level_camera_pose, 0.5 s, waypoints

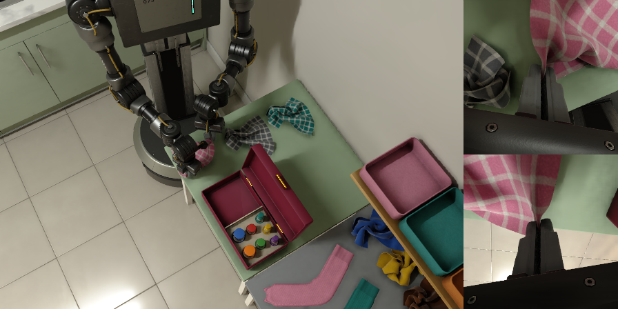R -114 1697 665, 2 100 -7, 81 -6 -59, 3. L -21 1687 820, 11 98 -15, -96 14 24, 3. Base. Camera 1753, 3 91 40, 100 -3 0
R472924416502600493581494441003 L495922455511598485404514524003 B500500500

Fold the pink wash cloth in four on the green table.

R467914420514598483572478435002 L497913456516595472417528548006
